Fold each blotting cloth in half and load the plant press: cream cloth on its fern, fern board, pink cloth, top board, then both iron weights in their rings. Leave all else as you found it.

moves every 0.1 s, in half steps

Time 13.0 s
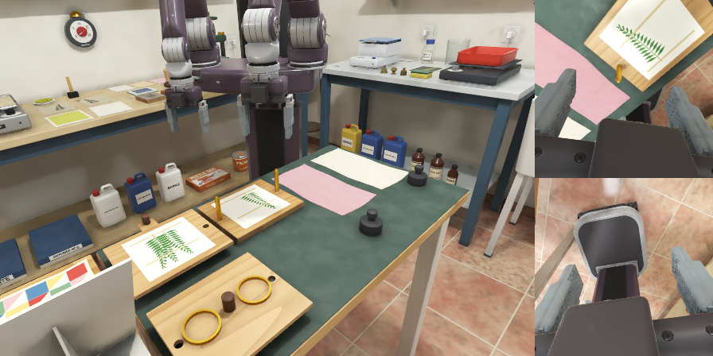C529 R433587489500600500404500528094e434465516 L493572434500600500404500528094e509465480

R501498502 L501498502
B504498500
B514491500
B527483500
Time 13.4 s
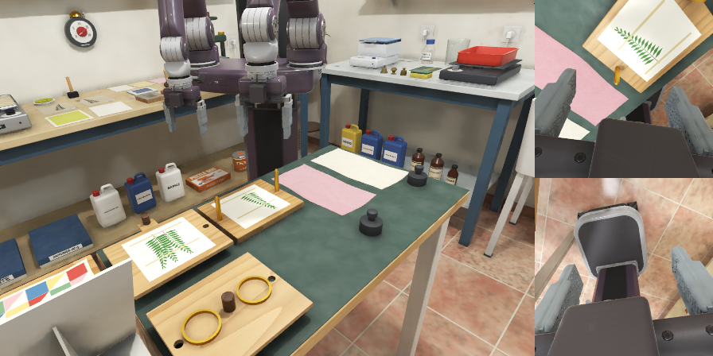C529 R431586487499600500404499528094e432465514 L491571432500600500404500528094e507465478

B538476500
B545472500
B547471500
B545473500
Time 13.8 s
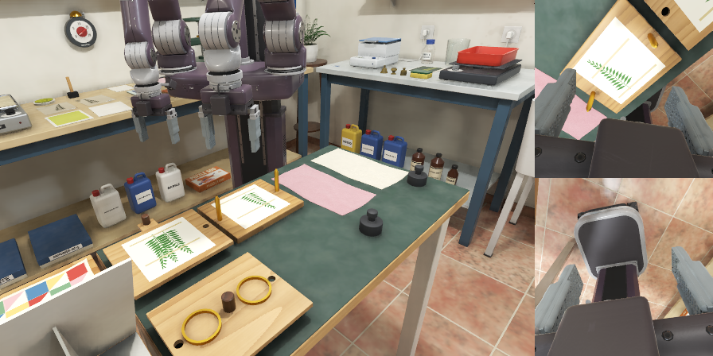C529 R412587471500600501404500528094e416465499 L472572415500600500404500528094e491465464

B537477500
B526484500
B513493500
hold
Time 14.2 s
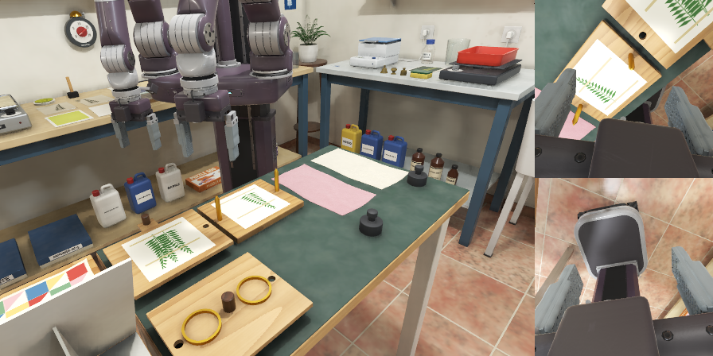C529 R404587464500600500404500528094e406465491 L464572408501600500404500528094e481465455

hold
hold
hold
hold
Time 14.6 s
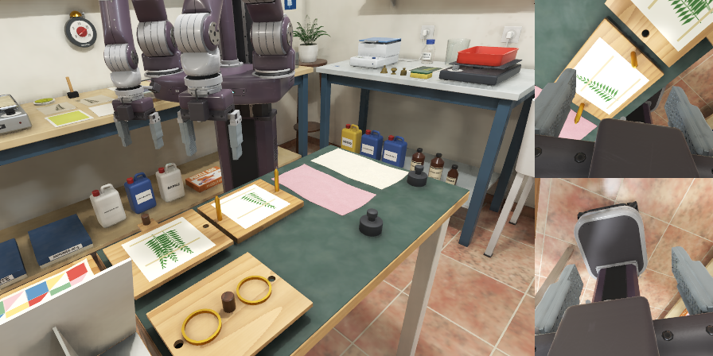C529 R405587464500600500404500528094e406465490 L465572408500600500404500528094e481465455

hold
hold
hold
hold
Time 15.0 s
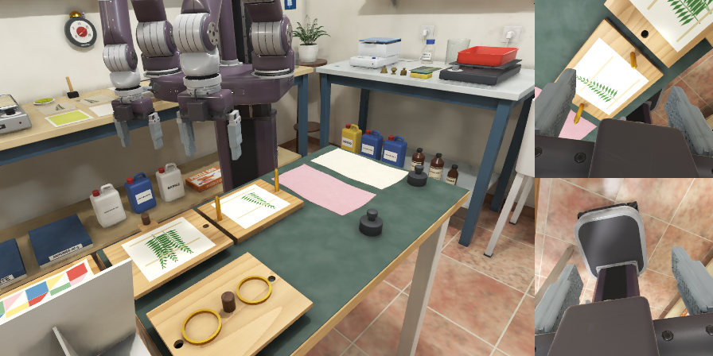C529 R405587464500600500404500528094e406465490 L465572409500600500404500528094e481465455

L514498511500502500500
L532500522500504500496
L552502536500508500500
L569502548500512500500
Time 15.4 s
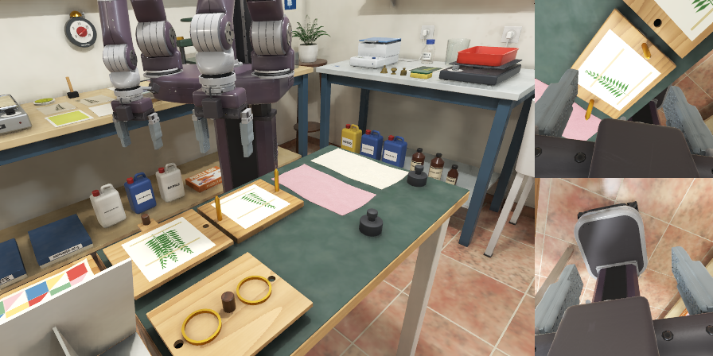C529 R405587464500600500404500528094e406465490 L473572414500600500406500533090e484463457

L577504553500512500500
L577508555500512500494
L577512555501512497500
L576512556501512497500
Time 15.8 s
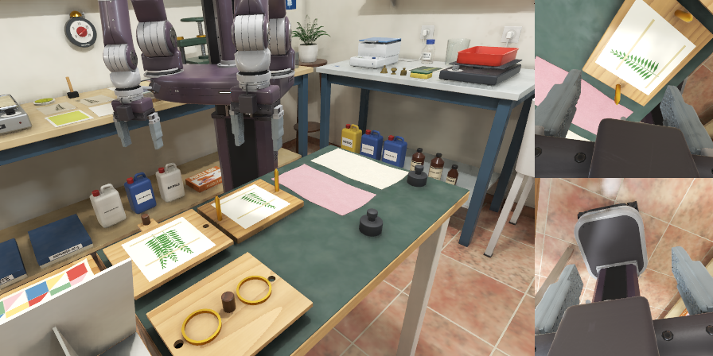C529 R405587464500600500404500528094e406465490 L490575425500600500409500541084e493459462

L574512557501512497500
L574512557502512499494
L573512559500512500500
L571512560499512498500
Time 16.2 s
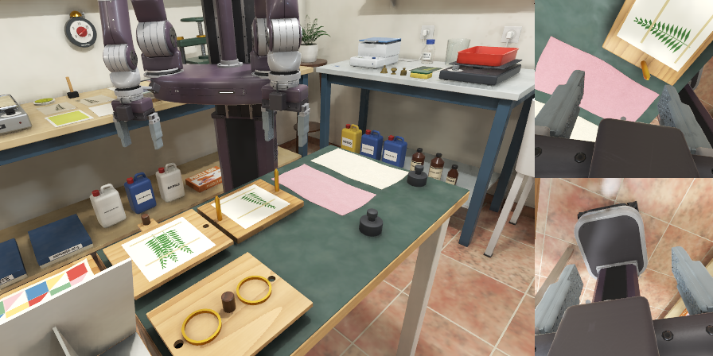C529 R405587464500600500404500528094e406465490 L506578437499600499413499549078e502457466

L569514559501512497500
L569514559501512497494
L568514562501512497500
L568516562501512497496
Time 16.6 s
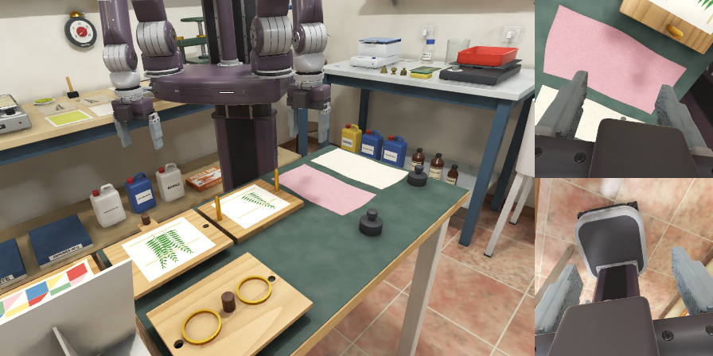C529 R405587464500600500404500528094e406465490 L521581450499600499418500557068e512457469

L566518563501514497500
L564520564501514497496e553514520
L566522563501512497500
L566526563502512499496
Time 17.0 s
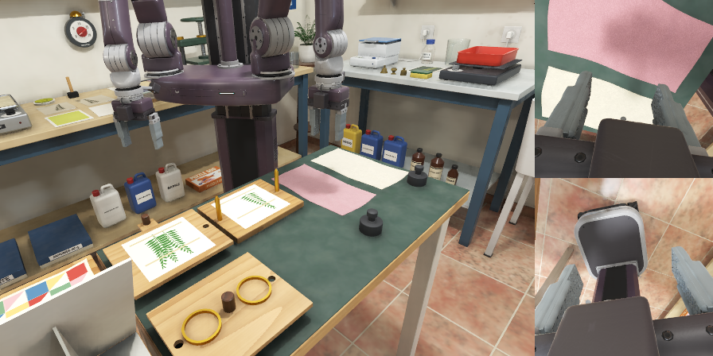C529 R405587464500600500404500528094e406465491 L535586463500600500424500565060e524460473

L563528566502512499500
L562530565500512500496
L562532560500514500500
L566532554499514498494
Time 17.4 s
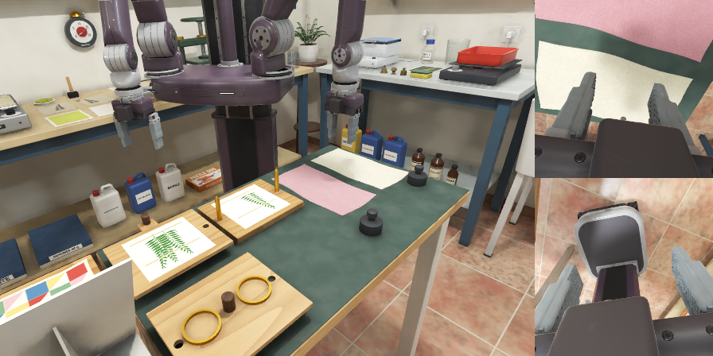C529 R405587464500600500404500528094e406465491 L547595476499600500431500572050e542467478

L565534552501512497500
L560536550501510497500
L551540542
L543544532502504499500
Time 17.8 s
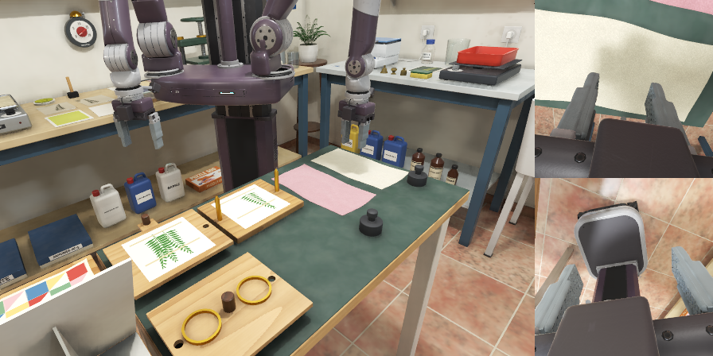C529 R405587464500600500404500528094e406465491 L559604486499600499435500576050e552476488

L534536523
L524524517501502497500
L512510510
Le479506506
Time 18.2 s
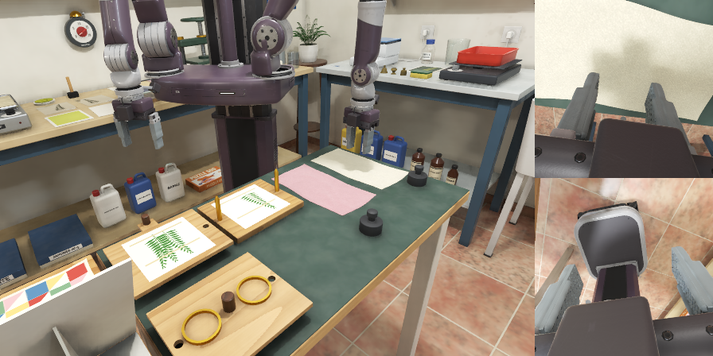C529 R405587464500600500404500528094e406465491 L563609489500600500436500577050e555483491

L500498500
Le483504502
Le483502502
Le486502503
Le486502503
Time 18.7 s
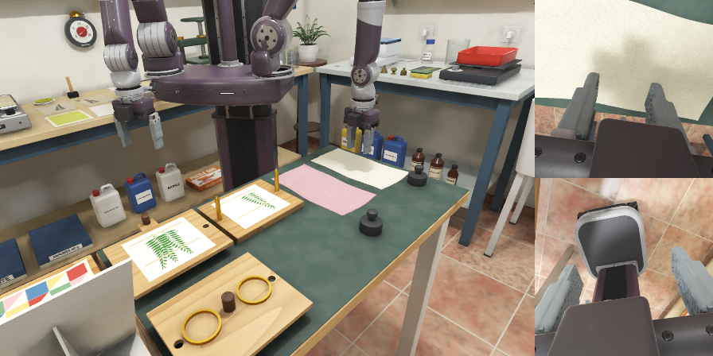C529 R405587464500600500404500528094e406465491 L563609489500600500436500577050e554483491

L496496502
Le484500504
Le486502503
Le486502503
Le486502503
Le486502503
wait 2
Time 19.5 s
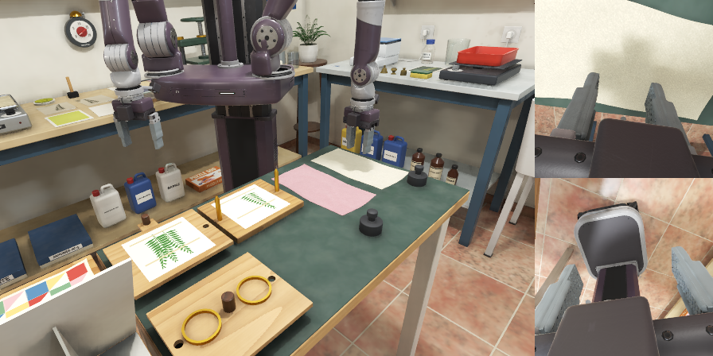C529 R405587464500600500404500528094e406465491 L563609489500600500436500577050e554482491

L499506503
L499518503
L497532504
L497540504
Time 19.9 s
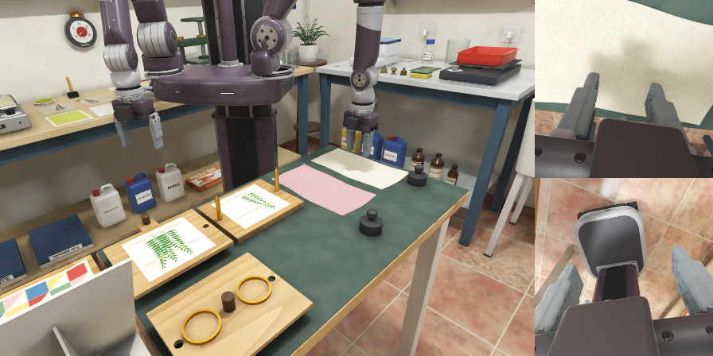C529 R405587464500600500404500528094e406465491 L563613489500600500436500577050e554487492

L500538504
L500534504
L499524503
L499514503
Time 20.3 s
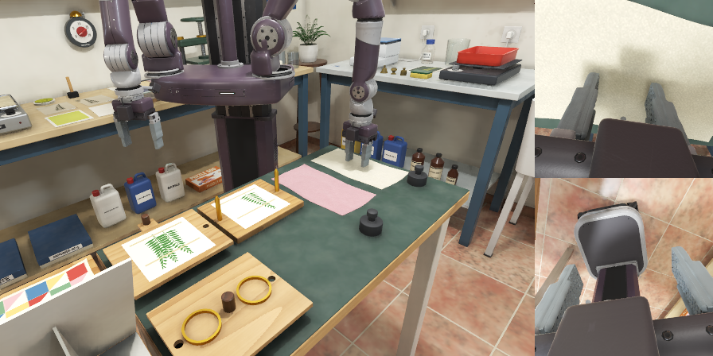C529 R405587464500600500404500528094e406465491 L563621490500600500436500577050e554495492

L498506501
hold
L498498501
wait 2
L498500501
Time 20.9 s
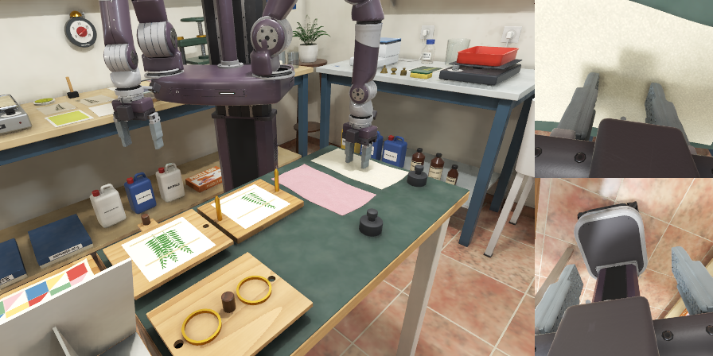C529 R405587464500600500404500528094e406465491 L563622490500600500436500577050e554496492

L498502501
L498504501
hold
L498502501
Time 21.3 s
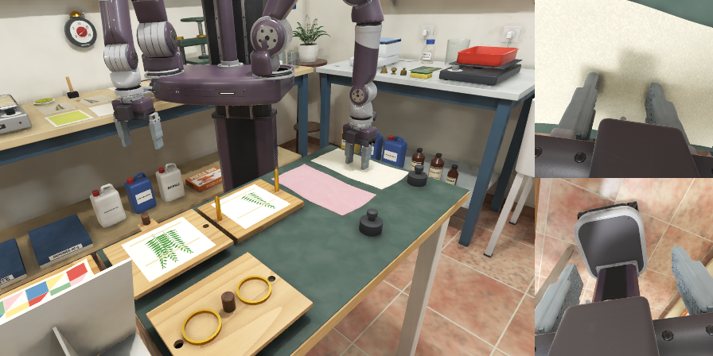C529 R405587464500600500404500528094e406465491 L563623490500600500436500577050e554497492

L498502501
L498504501
L498504501
L498504501
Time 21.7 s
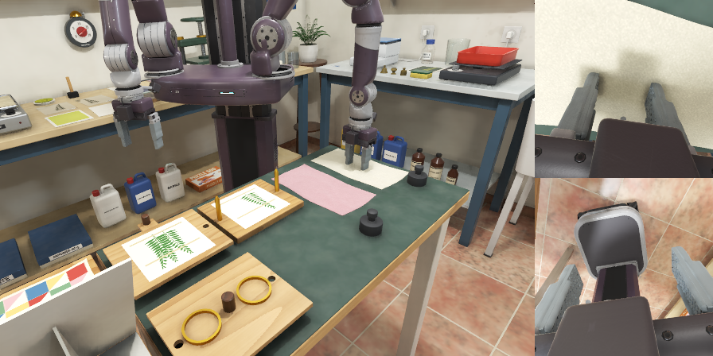C529 R405587464500600500404500528094e406465491 L563624490500600500436500577050e554497492

hold
hold
L498502501500500500494
hold
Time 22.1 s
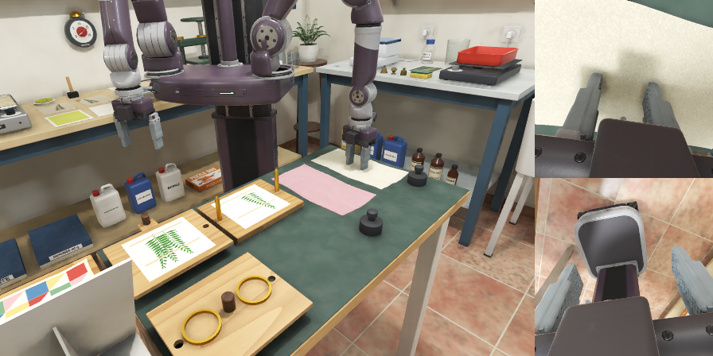C529 R405587464500600500404500528094e406465491 L563624490500600500436500577045e554497492

hold
hold
L498502501500500500496
hold
L500504500500500500494
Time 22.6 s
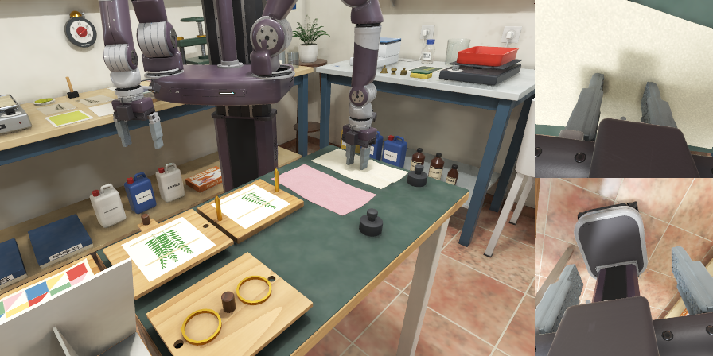C529 R405587464500600500404500528094e406465491 L563624490500600500436500577041e554497492

hold
L498502501500500500496
hold
L500502500500500500495
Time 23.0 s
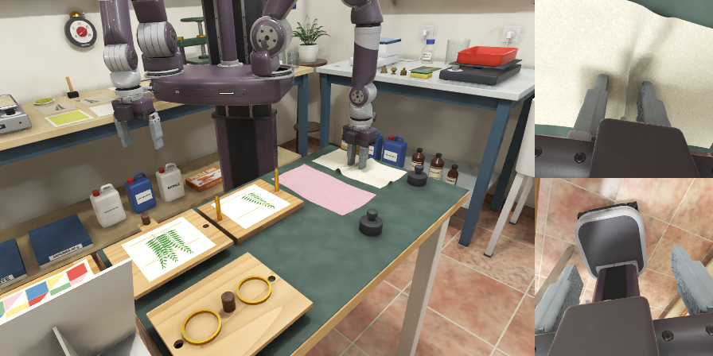C529 R405587464500600500404500528094e406465491 L563624490500600500436500577033e554497492

hold
L498502501500500500495
hold
L498504501500500500495
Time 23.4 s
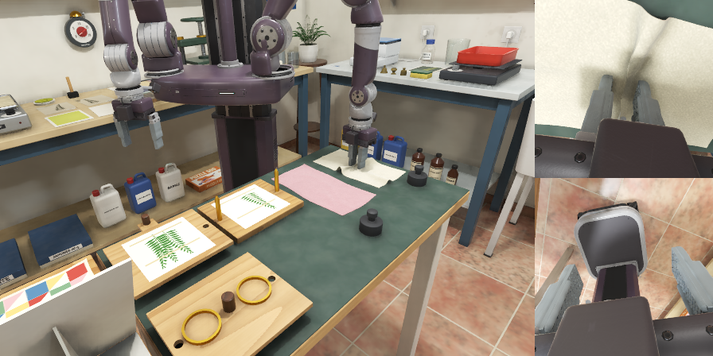C529 R405587464500600500404500528094e406465491 L563624490500600500436500577024e554497492

hold
L498502501500500500495
hold
L500502500500500500495
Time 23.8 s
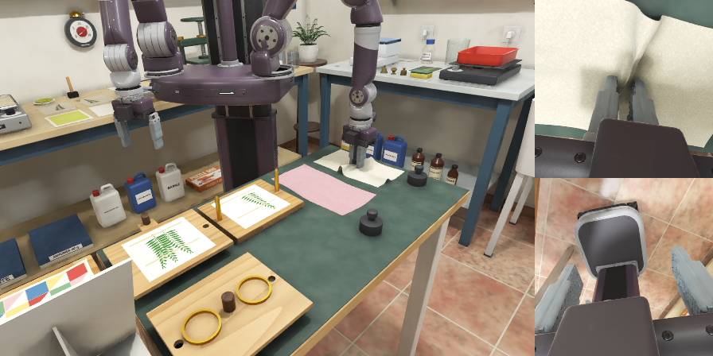C529 R405587464500600500404500528094e406465491 L563624490500600500436500577016e554497492

hold
L500502500500500500497
hold
L498504501500500500497
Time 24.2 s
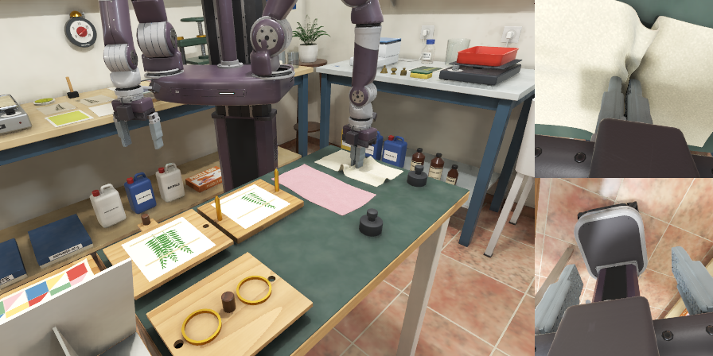C529 R405587464500600500404500528094e406465491 L563624490500600500436500577007e554497492

hold
L499502503
hold
hold
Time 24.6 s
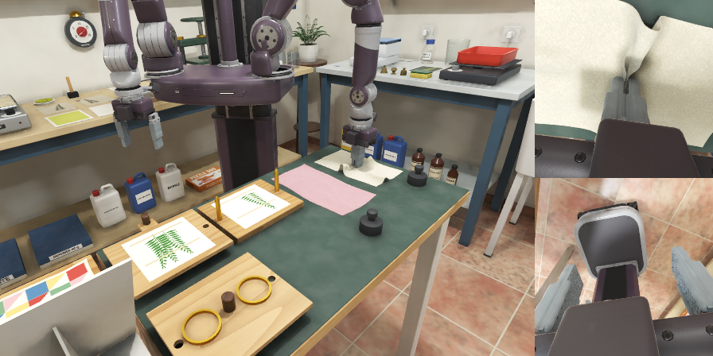C529 R405587464500600500404500528094e406465491 L563624490500600500436500577003e554497492

hold
L498504501
hold
L498502501
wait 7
L498504501
hold
L499502503
hold
hold
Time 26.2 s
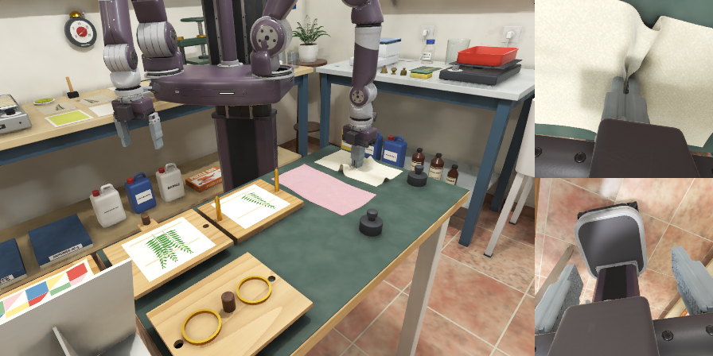C529 R405587464500600500404500528094e406465491 L563624490500600500436500577003e554497492

L498504501
hold
L498502501
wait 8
L498504501
hold
